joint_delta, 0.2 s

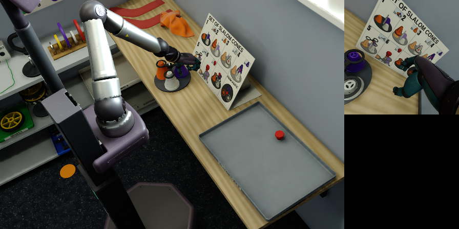R joints -57 44 -41 114 53 2 -6, 521 142 168, 0 0 -100, 97 -24 0, 59, tips 15 10 124, 24 84 125, 6 84 125, -10 40 66, -21 39 60. Torso joints 783. Base. Camera -191 -992 1434, 29 58 -76, 79 -60 -16

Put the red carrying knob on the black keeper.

R687442635530432424452501t500500500i500500500m500500500r500500500l500500500 B500500500
